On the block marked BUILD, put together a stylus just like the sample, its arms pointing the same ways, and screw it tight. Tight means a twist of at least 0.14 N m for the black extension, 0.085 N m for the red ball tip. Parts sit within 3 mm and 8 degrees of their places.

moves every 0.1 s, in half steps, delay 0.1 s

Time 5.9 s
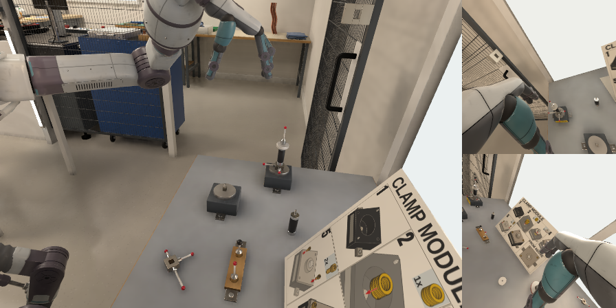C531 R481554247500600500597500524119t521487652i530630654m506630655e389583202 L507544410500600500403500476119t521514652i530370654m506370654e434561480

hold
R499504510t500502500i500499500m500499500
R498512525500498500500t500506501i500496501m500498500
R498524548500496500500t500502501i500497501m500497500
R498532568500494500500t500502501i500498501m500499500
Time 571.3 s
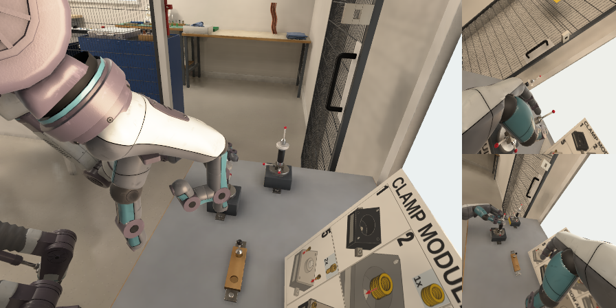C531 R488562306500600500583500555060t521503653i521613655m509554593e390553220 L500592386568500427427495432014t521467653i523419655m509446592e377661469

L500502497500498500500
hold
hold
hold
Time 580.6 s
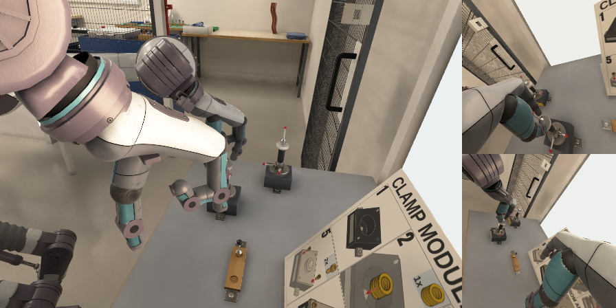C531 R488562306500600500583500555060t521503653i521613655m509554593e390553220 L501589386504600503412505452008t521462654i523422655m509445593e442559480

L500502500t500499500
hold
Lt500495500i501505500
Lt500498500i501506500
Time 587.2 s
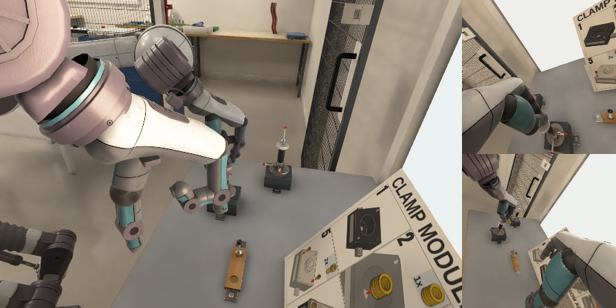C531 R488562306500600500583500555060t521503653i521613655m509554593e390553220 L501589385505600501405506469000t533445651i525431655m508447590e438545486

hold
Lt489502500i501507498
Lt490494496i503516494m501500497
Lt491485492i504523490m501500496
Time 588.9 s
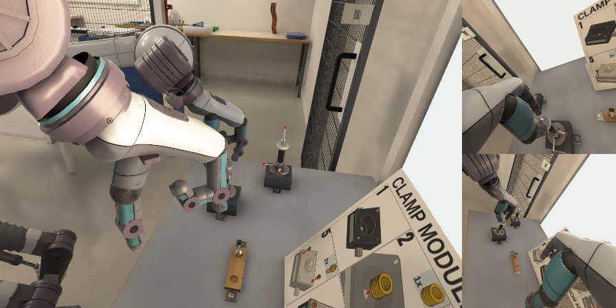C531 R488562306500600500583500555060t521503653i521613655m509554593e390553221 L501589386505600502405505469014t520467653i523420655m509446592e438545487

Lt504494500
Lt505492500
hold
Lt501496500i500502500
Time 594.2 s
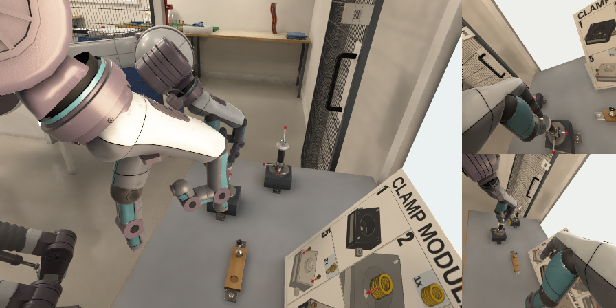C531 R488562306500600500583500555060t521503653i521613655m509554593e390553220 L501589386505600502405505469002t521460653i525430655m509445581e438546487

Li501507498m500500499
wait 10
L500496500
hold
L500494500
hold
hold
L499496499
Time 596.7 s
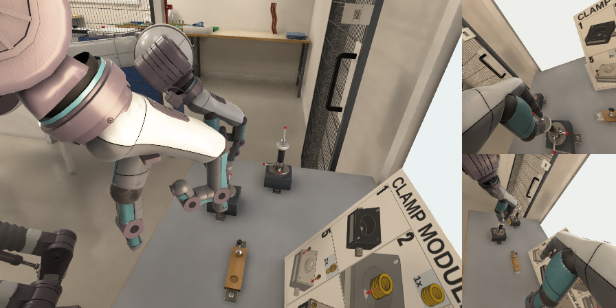C531 R488562306500600500583500555060t521503653i521613655m509554593e390553220 L501588386505600502405505469000t521458653i524430655m509446582e438545487

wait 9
Lt500498500i500502500m500500501
Lt500499500i500501500m500500501
Lt500501500i500499500m500500499
Lm500500499
Lt500501500i500499500
Lt500501500i500499500
Lt500505500i499495500
Lt501509500i499490500m500500503
Lt501509500i499489500m500502505
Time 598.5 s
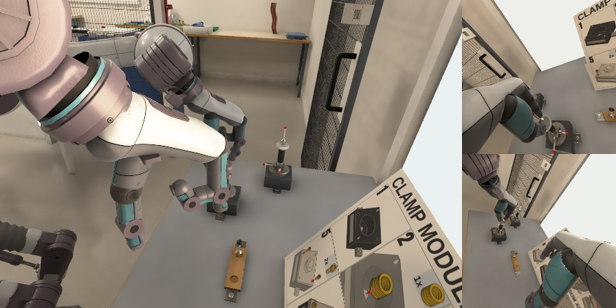C531 R488562306500600500583500555060t521503653i521613655m509554593e390553220 L501588386505600502405505469006t521462653i524426655m509446583e438545487

Lt500505500m500502505
Lt500501500m500501504
Lt500499500m500500503
hold
Lm500499502
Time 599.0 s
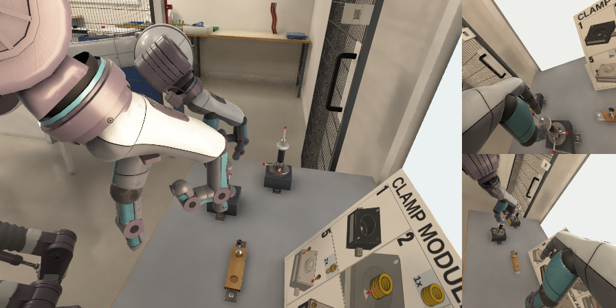C531 R488562306500600500583500555060t521503653i521613655m509554593e390553220 L501588386505600502405505469016t521468653i523416655m509447590e438545487

L500500500497500500500
L500500500496498499500m500499502
L500500503491496497500
L500500503487496496500
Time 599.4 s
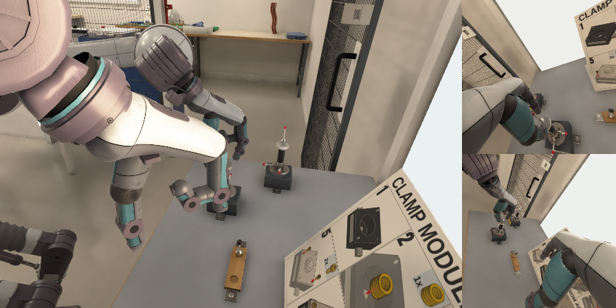C531 R488562306500600500583500555060t521503653i521613655m509554593e390553220 L501588386505600500405505468016t521468653i523416655m509446592e438546487

L499500504482494496500
L499500504477492495500
L499500504474490492500e485528533
L499500504473490491500
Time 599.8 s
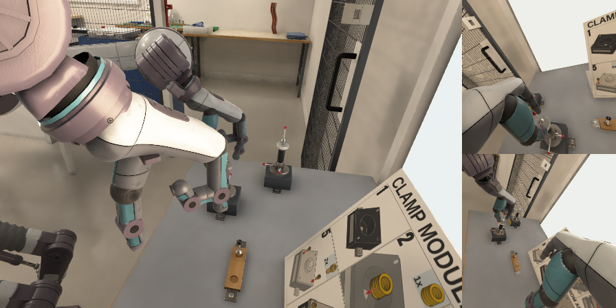C531 R488562306500600500583500555060t521503653i521613655m509554593e390553220 L501588386508599489407504464016t521468653i523416655m509446593e436550491

L497500506470488491500
L497500506470488491500
L497504506472488489500
L497504503470488488500e478540531
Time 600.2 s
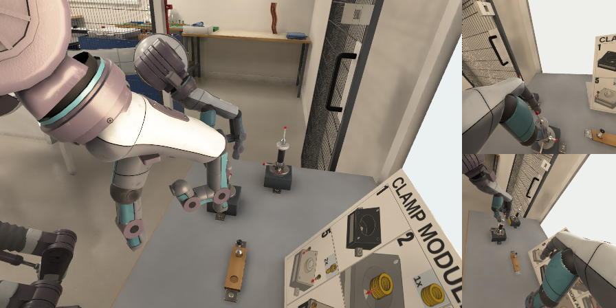C531 R488562306500600500583500555060t521503653i521613655m509554593e390553221 L500588386517594469410501455016t521468653i523416655m509446593e433557498

L496504504470488488500
L496504504472488486500
L496506504473488485500
L497506503473488485500
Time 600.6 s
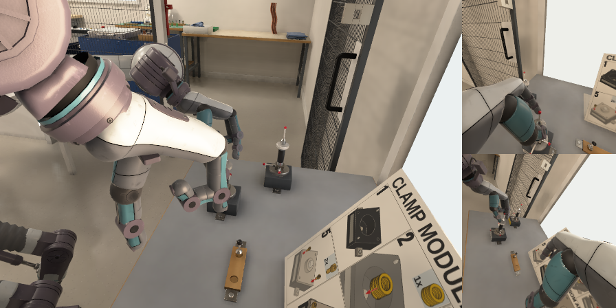C531 R488562306500600500583500555060t521503653i521613655m509554593e390553220 L500588386528584453415499448016t521468653i523416655m509446593e428566504

L497506503472488486500
L497506503473486485500e478548517
L496508504473486482500
L494506503473486482500
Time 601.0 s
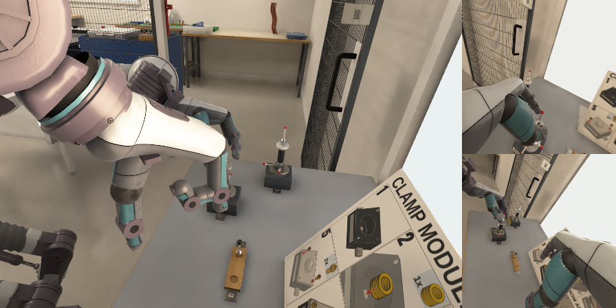C531 R488562306500600500583500555060t521503653i521613655m509554593e390553221 L500588386539572442419497442016t521468653i523416655m509446593e424576508

L496510501474486483500
L497508500474486483500e482556502
L497510500474486481500
L496510499474486481500
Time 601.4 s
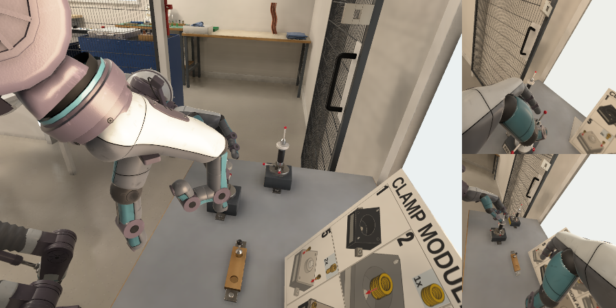C531 R488562306500600500583500555060t521503653i521613655m509554593e390553220 L500589386552556435424495435016t521468653i523416655m509446593e420587510

L497510500476486479500e481560490
L499510499476486479500
L497510497476484479500e474590472
L497512497477484478500e465612458
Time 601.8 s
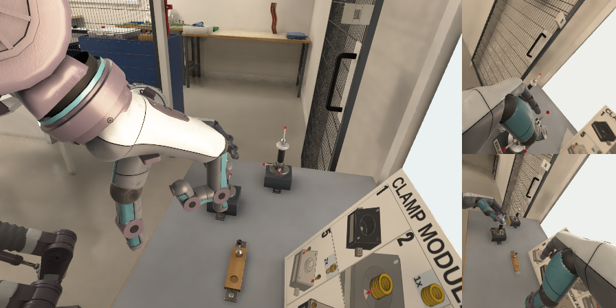C531 R488562306500600500583500555060t521503653i521613655m509554593e390553221 L500590386564536433430493429016t521468653i523416655m509446593e416599508

L497512497477484478500t500498500i500504499e460620450
L499510499480486478500t500496500e457614447
L497510497481486479500t500496500i500504500e457606444
L499510499484488482500t500499500i500501500e455596443
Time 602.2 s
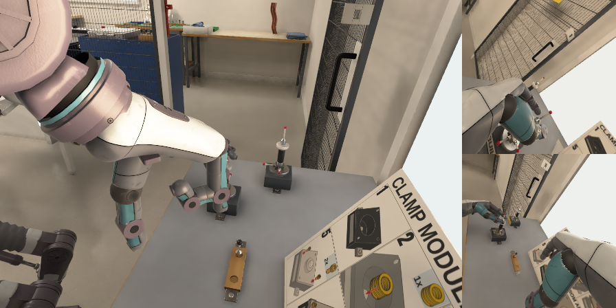C531 R488562306500600500583500555060t521503653i521613655m509554593e390553220 L500591386575515436437491423012t522465653i523420654m509446593e409620500

L500508497484490485500t500501500i500499500e458582445
L500506500489492489500t500501500i500501500e465564455
L500504500493494490500t500497499i500504499m500499499
Lt500493499i501507499m500501496
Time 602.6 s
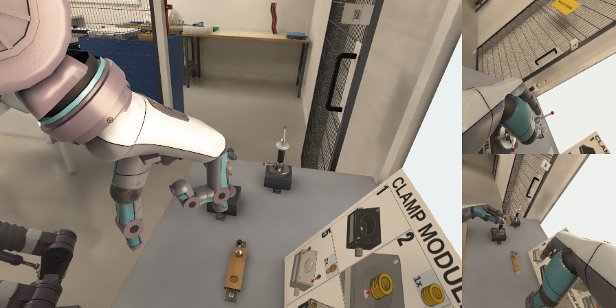C531 R488562306500600500583500555060t521503653i521613655m509554593e390553221 L500591386580503440440489421012t521465653i523420655m509446593e401636491

Lt500499500i500500501m499500500e494510489
Lt500501500i500499500
Lt500502501i500496501
Li500499500m500499501
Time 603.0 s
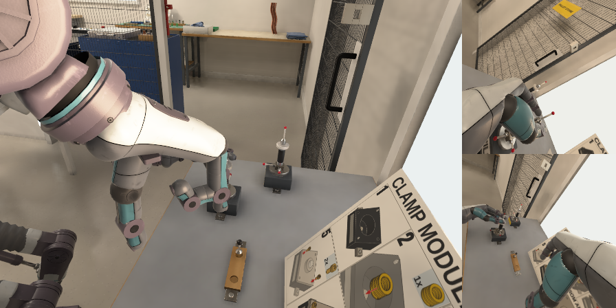C531 R488562306500600500583500555060t521503653i521613655m509554593e390553221 L500592386581500441441489420007t521462653i524423655m508446592e399639488

L500502500e496508493
L500504500t500496499i500505499m500500499e488516486
L500504497t500499500i500501500m500500501e486522480
L499502499t500496499i500503499m500500499e484522479
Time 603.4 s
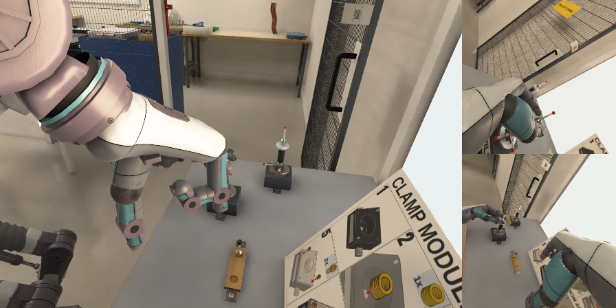C531 R488562306500600500583500555060t521503653i521613655m509554593e390553221 L500592386581500441441489420008t521462653i524423655m508446592e398641487

L500504500t500500501i500498500m500500501e484524479
Le484522479
L500504500e484522479
Le484520479
